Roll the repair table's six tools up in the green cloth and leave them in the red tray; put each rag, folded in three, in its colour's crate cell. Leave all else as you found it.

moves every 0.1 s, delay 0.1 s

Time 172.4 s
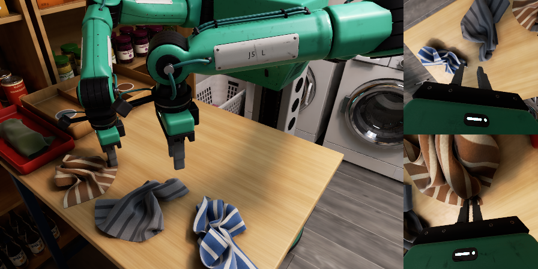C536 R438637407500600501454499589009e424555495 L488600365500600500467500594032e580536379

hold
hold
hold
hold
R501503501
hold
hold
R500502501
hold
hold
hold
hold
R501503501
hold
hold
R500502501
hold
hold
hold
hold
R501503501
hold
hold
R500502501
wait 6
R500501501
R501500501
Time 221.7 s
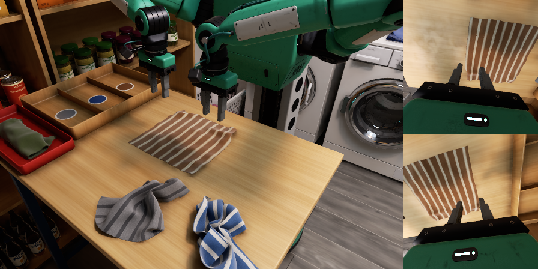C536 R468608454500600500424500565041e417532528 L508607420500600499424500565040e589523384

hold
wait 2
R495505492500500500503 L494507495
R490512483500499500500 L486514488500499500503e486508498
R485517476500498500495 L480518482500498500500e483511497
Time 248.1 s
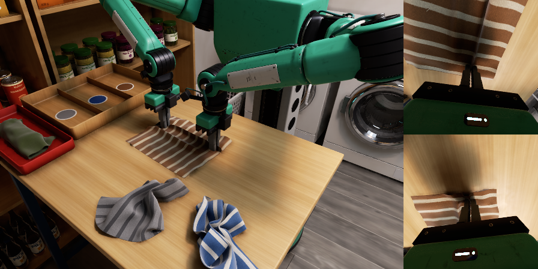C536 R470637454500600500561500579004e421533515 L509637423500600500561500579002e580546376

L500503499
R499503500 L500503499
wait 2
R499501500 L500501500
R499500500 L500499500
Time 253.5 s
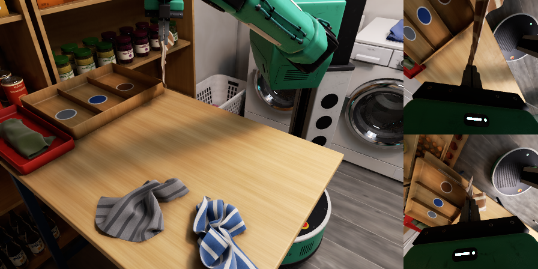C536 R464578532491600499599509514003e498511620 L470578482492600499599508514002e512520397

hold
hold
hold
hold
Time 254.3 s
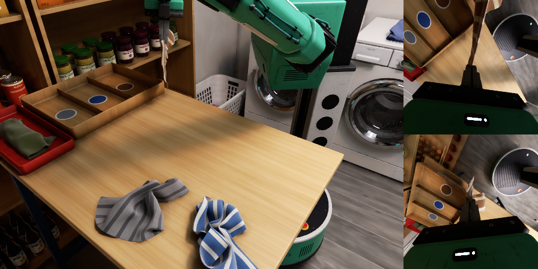C536 R465578534491600500599509512003e501511621 L470578484492600500599508512002e510520398

hold
hold
hold
hold
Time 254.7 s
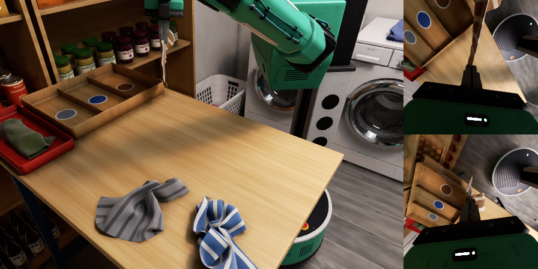C536 R465578534491600500599509512003e501511621 L470578484492600500599508512002e510520398

hold
hold
R493500503500497500500 L498500504500497500500
R483501505500493500500 L495501508500494500500
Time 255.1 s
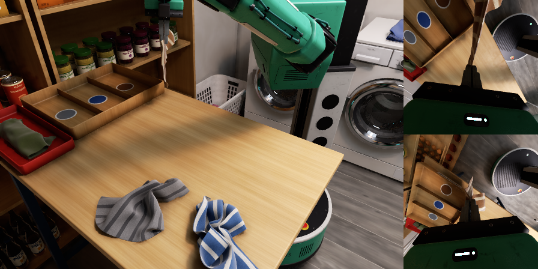C536 R464578534491600500599509512003e501511621 L470578484492600500599508513002e510520398

R477502507500491500500 L492502511500492500500
R474501508500490500500 L490502512500490500500
R474502507500490500500 L491501512500489500500
R475502507500490500500e491510498 L492501512500490500500
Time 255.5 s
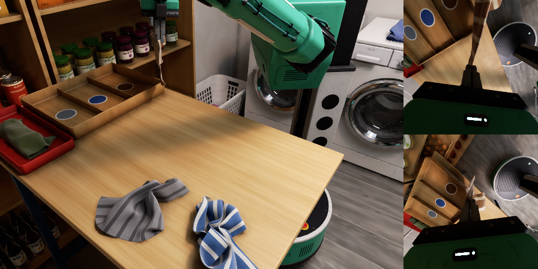C536 R453579537492600498596509526003e497515622 L466580489492600498596508526002e507519403

R476502507500491500500e492508497 L493502512500491500500
R477501506500491500500 L493502511500491500500
R476501506500491500500 L492502511500491500500
R476501505500491501500 L492502512500491501500
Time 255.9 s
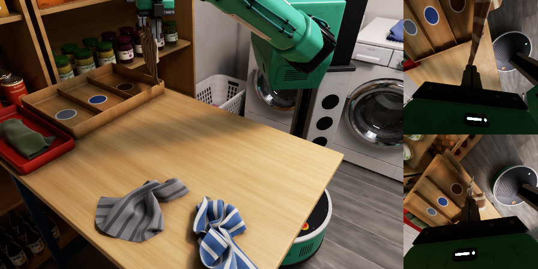C536 R442581540493600497591508540003e494519621 L462581494493600497591507540002e504518410

R477501505500490501500 L492502512500490501500e494496517
R478501505500491500500 L492501512500490500500e494497517
R478501505501491500500 L491501513500491500500e493500517
R478501505501491501500 L491502513500491500500e492501517
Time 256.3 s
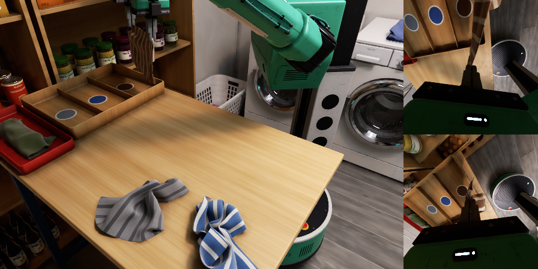C536 R431581542493600496585508552003e490524620 L458582499493600496585508553002e501516417

R479501504500491501500 L491502513500491501500e492501517
R479501504500491500500 L491501513500491501500e493501518
R478502503500490500500 L490502514500490500500e493501520
R477501503500490501500 L489502516500490500500
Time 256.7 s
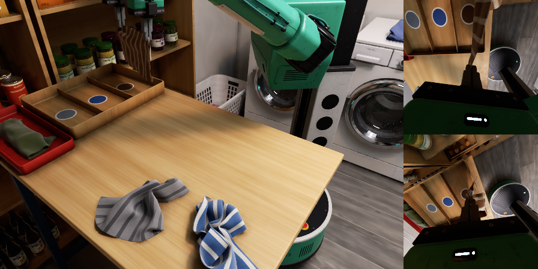C536 R421582544494600495576507564003e486527617 L453583505494600495576508564002e498516424

R476502503500490501500 L488501516500490501500
R476502503500490501500 L489501515500489501500
R480501503500491501500 L491501513500491501500
R484500502500493501500 L493501511500493501500
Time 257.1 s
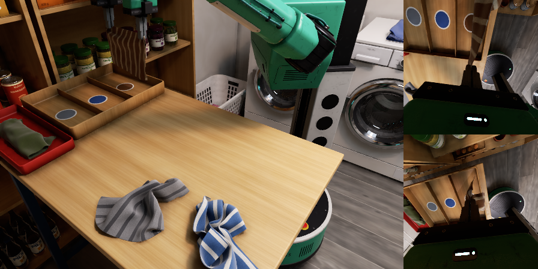C536 R410584545494600494565508575003e482531612 L447584512494600493565509575002e495516434

R492500501500496500500 L497500506
R499499500 L500499501501499500500
R501499499500500501500
hold
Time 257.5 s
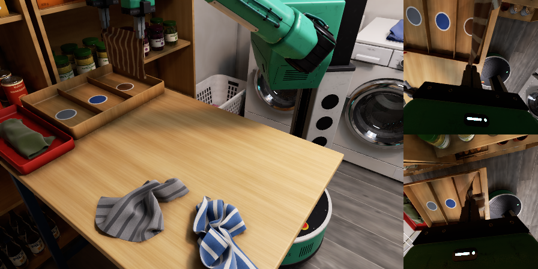C536 R406584546495600494561508579003e480533610 L445584515494600494562509578002e494517437

hold
hold
hold
hold
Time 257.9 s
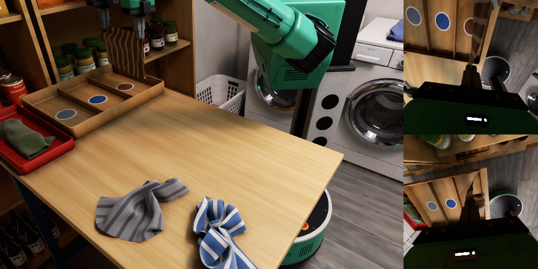C536 R406584546494600494561509578003e480533610 L445584515494600494562508578002e494517437

R502498499
hold
R502500500 L502500500
R503505501 L503505501500499500500
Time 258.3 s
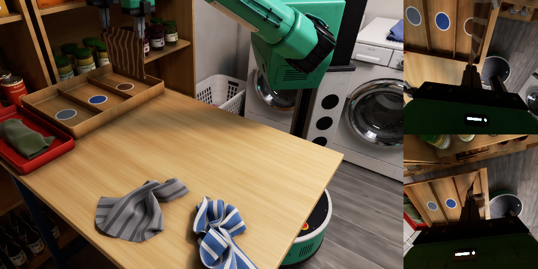C536 R406584545494600494561509578003e480533610 L445584515494600494562508578002e494517437

R504511501501499499500 L505511502
R505515502e498505500 L506515502501499499500e496506502
R506517502501499499500e498505501 L506517502e496506501
R506516502501500499500 L507517502502500499500e495508500
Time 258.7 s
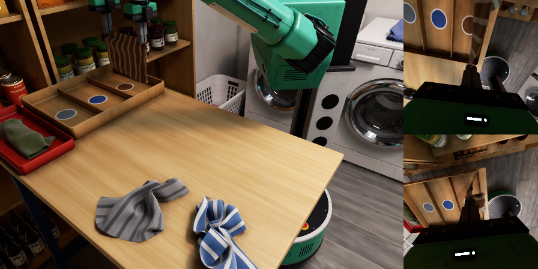C536 R408590546495600495561507579003e480535611 L447590516495600494561507579002e493518438

R505516501502500499500 L506517502502500499500
R502514499502500498500 L503516499502499498500
R500512497502500498500 L500513496503499497500
R498512495503500498500 L497512493503500498500
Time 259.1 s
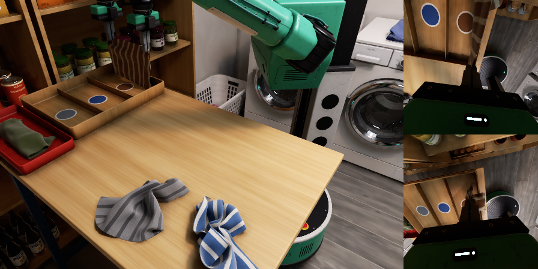C536 R409597547498600497561504579003e479537611 L449597516498600497560504580002e491522437

R496512493503500498500 L495513492502500498500
R494512491 L494513491
R494513490 L494513490
R494514489 L493513489
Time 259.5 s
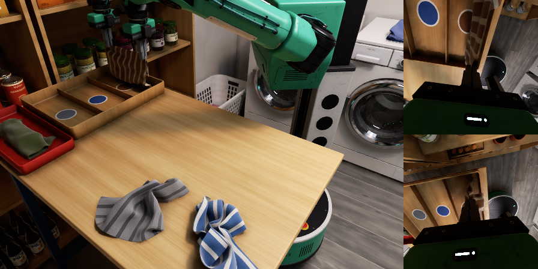C536 R406603544500600500561500579003e476540606 L446604513501600500560500580002e489527433

R493513488 L493513489e497508495
R493513488 L492512489e497507496
R493511488 L492511488e497508495
R492511489 L493510489
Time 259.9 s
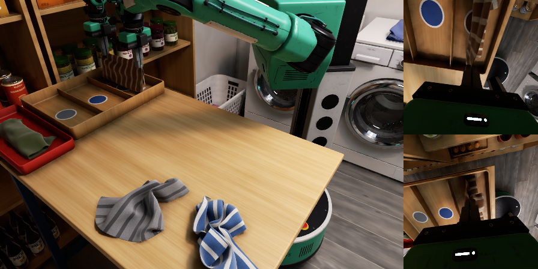C536 R403609539500600500561500579003e474544600 L442609508500600500560500580002e488530431

R492510490 L493510489
R493510489 L493511490
R494510488 L493510490
R494509489 L494509491
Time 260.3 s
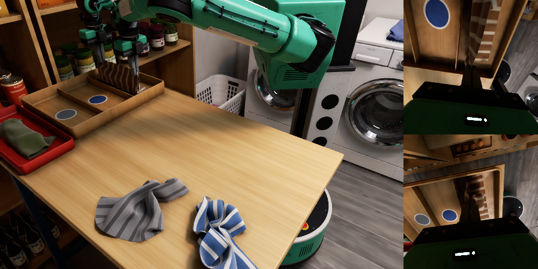C536 R399614534500600500561500579003e471548594 L439615503501600500560500580002e487533428

R495508491 L495508491
R496507493 L496506493
R498504496 L497503495
R500502498 L499501498
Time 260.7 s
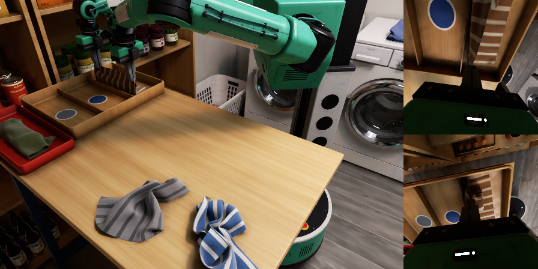C536 R396618530500600500561500579003e469551588 L436618500501600500560500580002e486536426

hold
L501499500
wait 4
R501498501
hold
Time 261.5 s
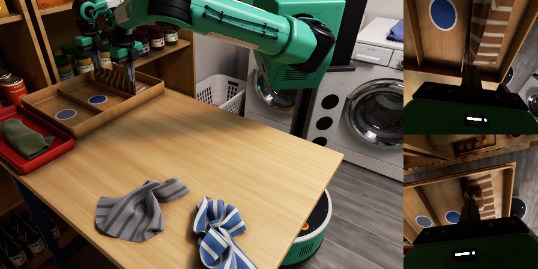C536 R396618530500600500561500579003e469552587 L436618499500600500560500580002e486536426

hold
hold
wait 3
R503500502498500502500 L503501503499500502500
R504502505496500503500 L505502506497500504500
